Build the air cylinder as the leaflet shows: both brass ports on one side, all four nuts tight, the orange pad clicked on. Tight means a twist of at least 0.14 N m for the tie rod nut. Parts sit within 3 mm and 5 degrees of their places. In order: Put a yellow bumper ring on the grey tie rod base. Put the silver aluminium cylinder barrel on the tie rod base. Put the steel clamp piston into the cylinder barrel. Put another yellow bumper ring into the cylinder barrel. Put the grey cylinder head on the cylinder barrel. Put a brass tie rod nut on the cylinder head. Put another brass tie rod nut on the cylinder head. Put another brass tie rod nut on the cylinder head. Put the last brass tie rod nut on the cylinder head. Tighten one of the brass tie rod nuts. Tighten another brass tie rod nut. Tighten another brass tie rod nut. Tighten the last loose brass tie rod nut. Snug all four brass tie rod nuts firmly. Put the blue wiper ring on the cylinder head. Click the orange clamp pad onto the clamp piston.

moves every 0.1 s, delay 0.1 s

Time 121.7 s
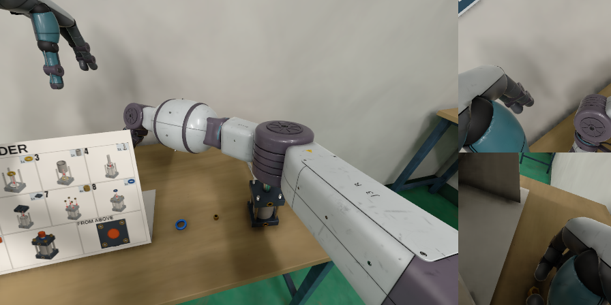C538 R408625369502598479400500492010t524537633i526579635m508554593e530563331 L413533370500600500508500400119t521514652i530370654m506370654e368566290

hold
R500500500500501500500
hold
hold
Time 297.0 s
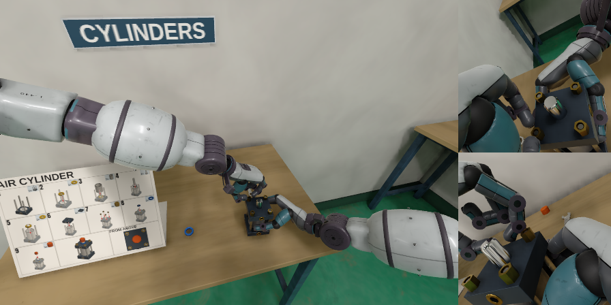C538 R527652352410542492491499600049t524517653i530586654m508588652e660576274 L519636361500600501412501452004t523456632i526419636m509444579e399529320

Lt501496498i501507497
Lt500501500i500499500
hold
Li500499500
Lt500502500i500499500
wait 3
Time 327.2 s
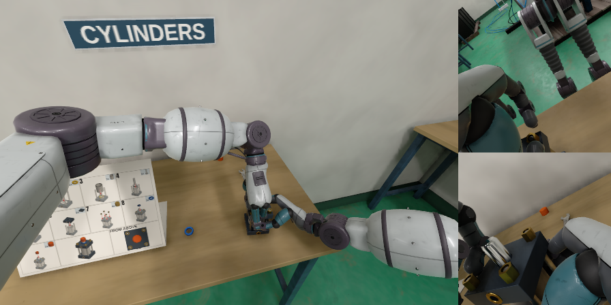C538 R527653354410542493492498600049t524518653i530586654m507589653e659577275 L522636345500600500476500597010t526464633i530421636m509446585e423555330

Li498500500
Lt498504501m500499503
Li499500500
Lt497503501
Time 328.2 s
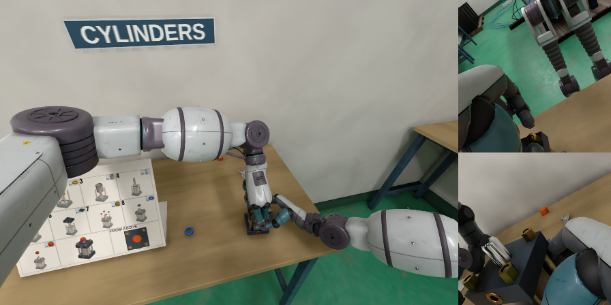C538 R527653354410542493492499600049t524518653i530586654m507589653e659577275 L522635345500600501471499596012t524465633i526420635m509445593e422555330

L499503504499491500500t499503501e492500498
L500503503499492499500e493499498
L501502502499491499500
L500502502499490500500
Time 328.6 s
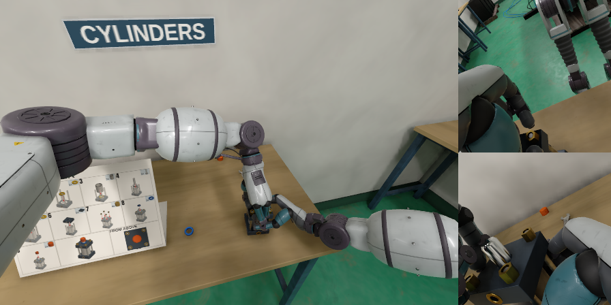C538 R527652353410542493492498600049t524518653i530586654m507589653e659577274 L522636346500600501461499592014t523467634i526420635m509445593e419554329

L500502502499491500500t500500499
L500501502499494499500t501497499
L500501502t502496499
hold
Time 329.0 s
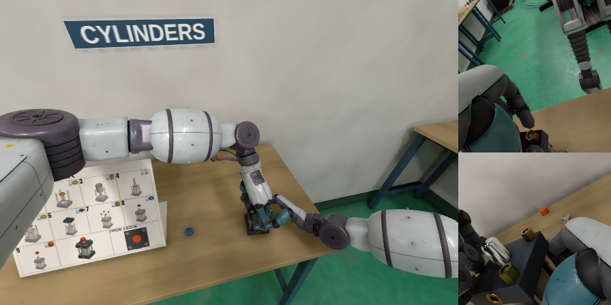C538 R527653353410542493492498600049t524518653i530586654m507589653e659577274 L522636346500600500450500587014t523467633i526420635m509445593e415555328

L500501502500500500500
Li500502500
Lt500497500i501505500
Lt500497500
Lt500497500i501505500
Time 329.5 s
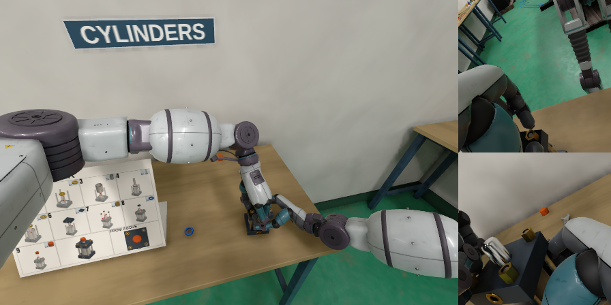C538 R527653353410542493492498600049t524518653i530586654m507589653e659577274 L522636346500600500450500587009t525463633i526422635m509445593e415555328

Lt499497500i500505500
Li500505500
Lt500497500i500499500
Lt500496500
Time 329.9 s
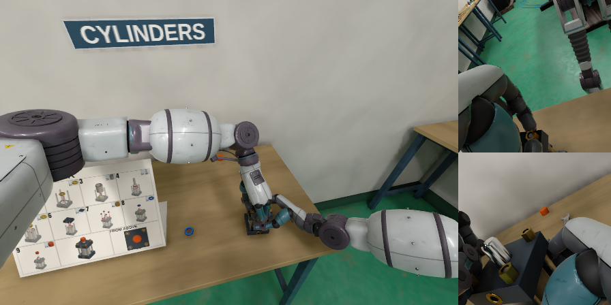C538 R527653353410542493492498600049t524518653i530586654m507589653e659577274 L522636346500600500450500587003t524460633i527427636m509445593e415555328

Lt500496500
Lt500496500
Lt500499499i500503499
Lt501494497i501509496m500500497
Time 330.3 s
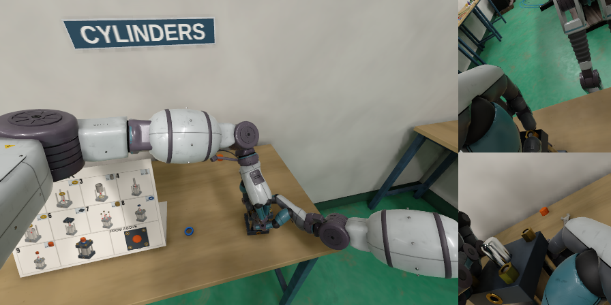C538 R527653353410542493492498600049t524518653i530586654m507589653e659577274 L522636346500600500450500587000t524456633i527426635m509445593e415555328

Lt502489494i502513493m500501496
Lt502487493i503513493
Lt502487494i503513493m500500496
Lm500500496
L500501501500501500500m500500496
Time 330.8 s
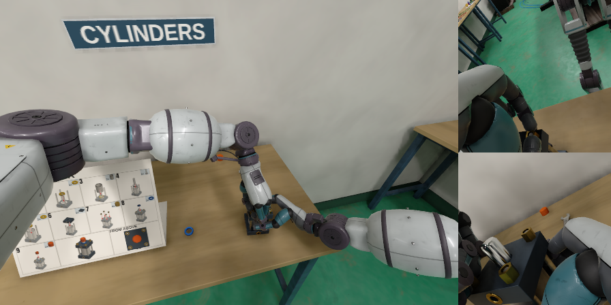C538 R527653353410542493492498600049t524518654i530586654m507589652e659577274 L522636346500600500450500587000t525455632i528427635m509446587e415555328

L500501501500508500500m500500496
L500501501500515500500e515499505
L500501501500519500500m500500496
L500501501500520501500
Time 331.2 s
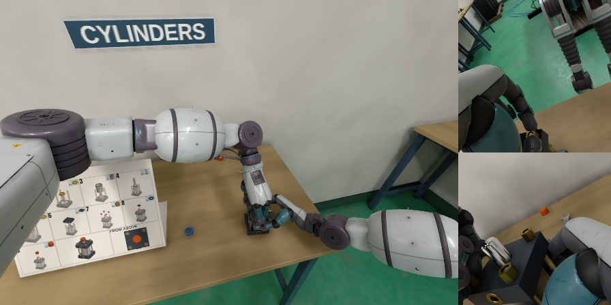C538 R527653353410542493492498600049t524518653i530586654m507589652e659577274 L522636346501600500459500591000t525455633i528427635m509446583e418555329

L500501501500520501500m500499497e521498506
L500502501499519501500
L500502501499513500500
hold
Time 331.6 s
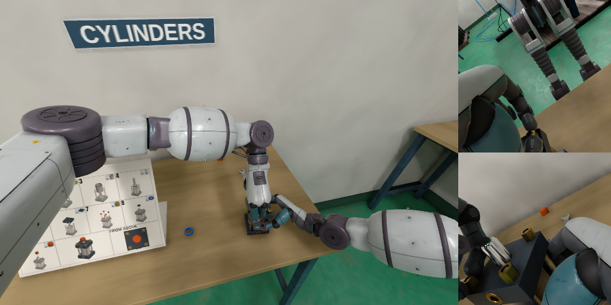C538 R527652353410542493492498600049t524518653i530586654m507589653e659577274 L522636345500600500488500599000t526456633i528427635m509445579e425555330

hold
L500502501500500501500t500489495i501511495
Lt500496498i500504498
Lt500501500i500499500
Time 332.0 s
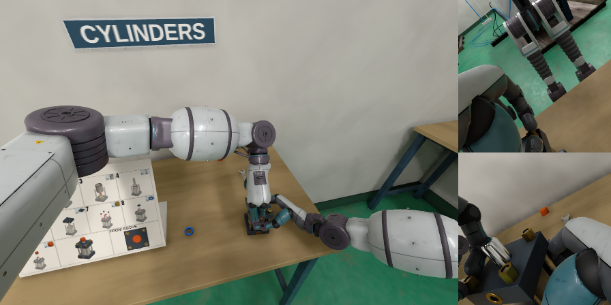C538 R527652353410542493492498600049t524518653i530586654m507589653e659577274 L522636345500600500490500599000t526456633i528427636m509445579e426555331

hold
Lt500501500i500499500
Lt500501500i500499500
Lt500503500i500496500
Lt499508501i499493500m500501504
Lt498508501i498495500m500500507
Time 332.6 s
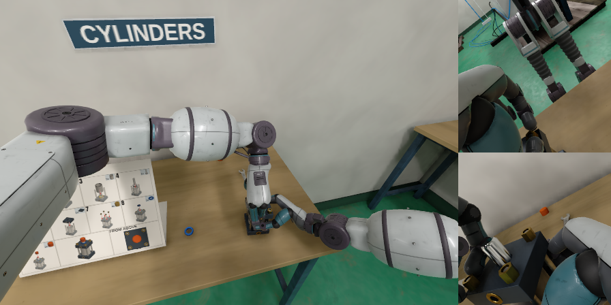C538 R527652353410542493492498600049t524518653i530586654m507589653e659577274 L522636345500600500490500599004t527459633i528424636m509445579e427555331

Lt497508501m500500507
Lt497507500m500500508
Lm500501506
Lt498506501m500500505
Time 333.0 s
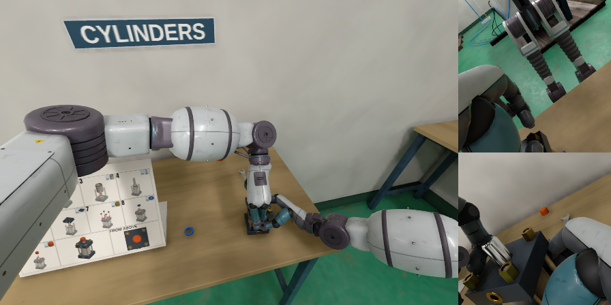C538 R527652354410542493492499600049t524518654i530587654m507589653e659577274 L522635345500600500490500599010t525463632i526420636m509446589e427554331

hold
hold
L499503504499498500500
L499503504499495500500
L500503505499490500500e492500498
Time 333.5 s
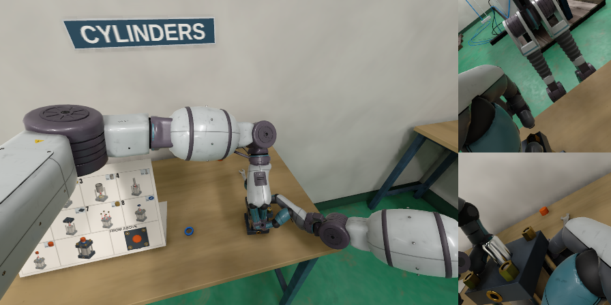C538 R527652354410542493492499600049t524519654i530587654m507589653e659577274 L522635345500600501489499599011t524464632i526420636m509445592e426554331

L500503505499485500500e488500497
L499503505499483500500e484502496
L498503505498481499500e481504495
L498504505498481499500t502503501e480504494
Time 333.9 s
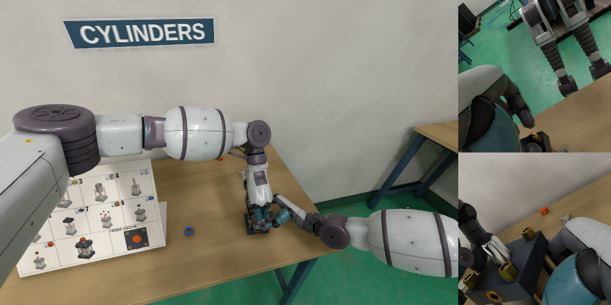C538 R527652354410542493492499600049t524519654i530587654m507589653e659577275 L523635345499600501471498596012t522465633i526420636m509445592e422554330

L498503504498481499500e480502494
L500502502499481499500t502499500
L500501502499481499500t501497500
L500501502500481499500t500497500
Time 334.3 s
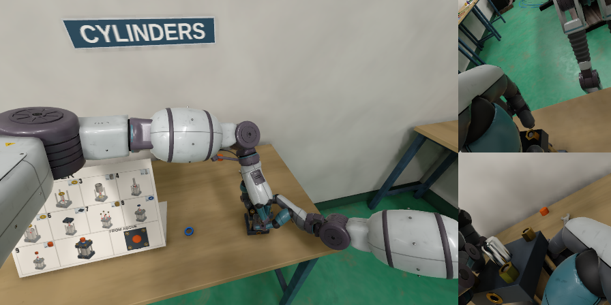C538 R527652353410542493492498600049t524518654i530587654m507589653e659577274 L522636346499600500447500585014t524467634i526420636m509445592e415554328

L499501503500481499500t500497500e482497493
L500501502500481500500
L500501503500481500500
L500502502500482499500
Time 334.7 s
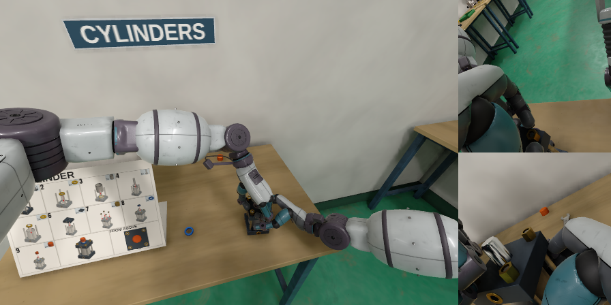C538 R527653353410542493492498600049t524518654i530587654m507589653e659577274 L522636346499600500426499568011t524464634i526420636m509445592e408553325

L499501503500483499500e484493494
L499501502500485499500
L500501502500488499500
L500501502500492500500
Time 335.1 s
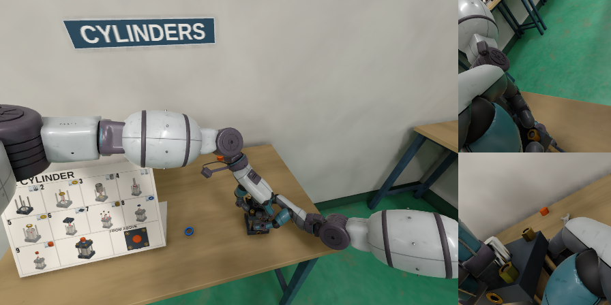C538 R527652353410542493492498600049t524519654i530587654m507589653e659577274 L522636346500600500412500548011t524464634i526420636m509445592e402550323

L500501501500495500500
hold
hold
L500501502
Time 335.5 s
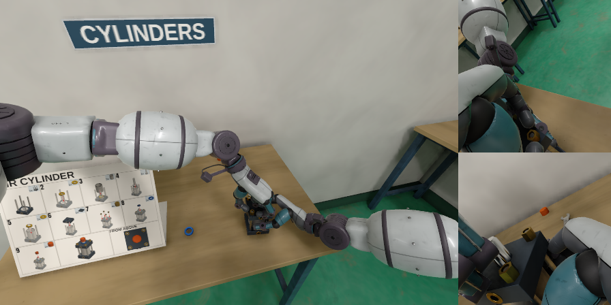C538 R527652353410542493492498600049t524518654i530587654m507589653e659577274 L522636346500600500408500540011t524464634i526420636m509445592e400549322

Lt500498500i500504500
Lt500497500i501505500
Lt500497500i501505500
Lt500497500i501505500
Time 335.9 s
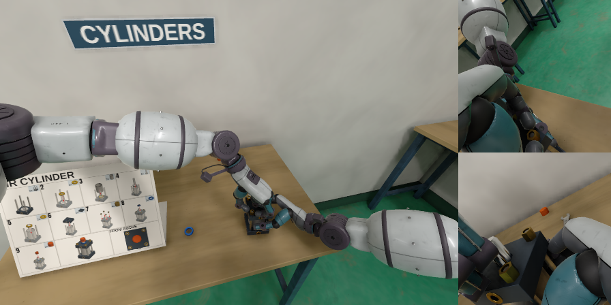C538 R527652353410542493492498600049t524518654i530587654m507589653e659577274 L522636346500600500408500540007t525462634i527424636m509445592e400549322

Lt499497500i500505500
Lt500497500i500502500
Lt500500499i500500499
Lt501496497i501506497m500500499
Lt501491495i502511494m500501496
Lt502487494i503515493
